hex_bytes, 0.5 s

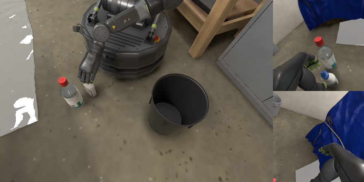R -375 188 305, 0 100 0, -33 0 -94, 96, tips 15 -12 123, 21 106 124, 4 106 125, -13 107 122, -28 104 102. L -195 617 424, -20 98 7, 33 0 94, 52, tips 15 -14 124, 21 -81 126, 4 -80 125, -12 -81 122, -27 -83 109. Camera 807, 7 87 48, 100 -8 0

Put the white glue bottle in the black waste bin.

8008008008008008000008008008008008008008008008008008008008008008007C97DA9B080080080079C7FB7F07FC7F88147FF80080E7F38008008007FF817800
